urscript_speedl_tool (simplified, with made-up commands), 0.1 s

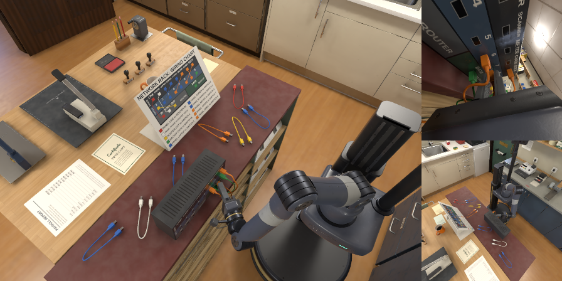R 46 1058 519, -34 0 94, 0 -100 0, 13. Base. Camera 2005, 0 82 58, 100 0 0

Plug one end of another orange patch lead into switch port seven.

speedl(in_tool([0.005, -0.003, 0.008, 0.00, 0.00, 0.00]), a=5)
rq_move(255)
set_base([0.000, 0.000, 0.00])
